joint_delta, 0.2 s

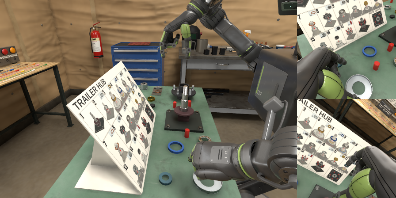R joints 129 14 -84 90 -87 93 -102, 438 36 315, 0 6 -100, 100 1 0, 46, tips 15 4 126, 15 86 125, 6 44 75, -10 40 66, -21 39 59. L joints -46 74 59 129 105 -63 20, 334 298 91, -11 -48 -87, -97 24 -1, 55, tips 15 1 125, 15 -94 127, 6 -44 74, -10 -40 65, -22 -39 59. Torso joints 323. Base. Camera 428 629 423, 16 -89 -43, -99 -17 -2

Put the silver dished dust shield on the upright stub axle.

R450589493577469449497496t500503498i500495500m500500500r500500500l500500500 L486497465527464543515487t500488501i500508501m500500498r500500498l501500499 B500500500
